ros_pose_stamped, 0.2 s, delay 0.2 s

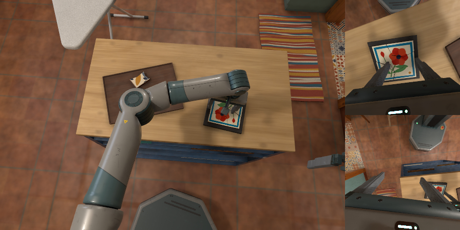R 497 -342 1136, 0 0 -100, 0 100 0, 128. L 680 9 894, 0 0 -100, -10 100 0, 92. Camera 304 103 1831, 28 10 -95, 33 -94 0
right_pose: {position: {x: 0.4967, y: -0.3416, z: 1.1355}, orientation: {x: 0.000, y: -1.000, z: -0.001, w: 0.001}}
right_gripper: {position: 0.1280}
left_pose: {position: {x: 0.6795, y: 0.0088, z: 0.8938}, orientation: {x: -0.048, y: 0.999, z: -0.001, w: 0.002}}
left_gripper: {position: 0.0921}

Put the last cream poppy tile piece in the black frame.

right_pose: {position: {x: 0.4969, y: -0.3417, z: 1.1355}, orientation: {x: 0.000, y: -1.000, z: -0.001, w: 0.001}}
left_pose: {position: {x: 0.6769, y: 0.0092, z: 0.9326}, orientation: {x: -0.048, y: 0.999, z: 0.000, w: 0.001}}
